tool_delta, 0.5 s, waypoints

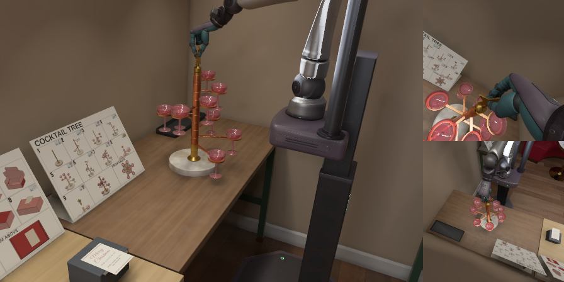R -39 279 1471, -8 100 0, -90 -8 44, 0, tips 15 39 123, 23 50 125, 6 50 124, -10 43 56, -22 41 51. Base. Camera 775, 2 41 91, 100 -6 0

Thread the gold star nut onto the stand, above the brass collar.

R499500499500499516500t503526488i497488495m499487492r500499500l500499501 B500500500
